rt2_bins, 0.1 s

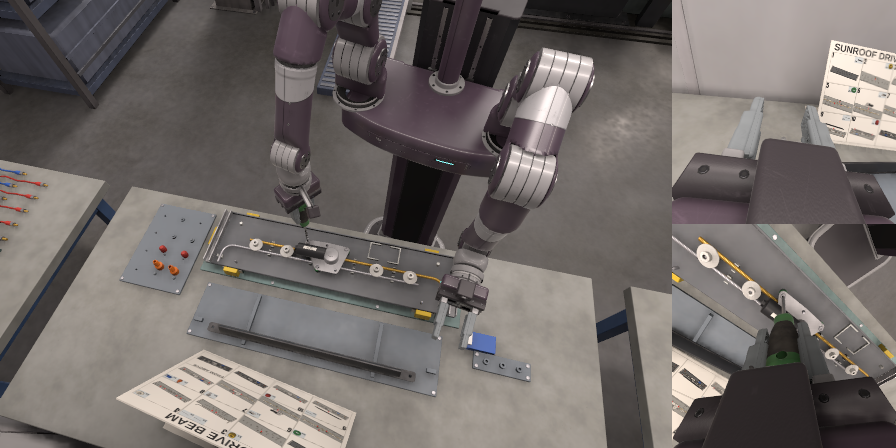R 365 -202 215, -1 0 -100, -89 45 1, 31. L 506 214 219, 100 6 -7, 6 -100 0, 45. Base. Camera 768 104 1015, -44 -24 -87, -43 90 -2

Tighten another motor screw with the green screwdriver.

0 128 128 130 128 128 139 255 128 128 128 128 128 128 133 128 128 128
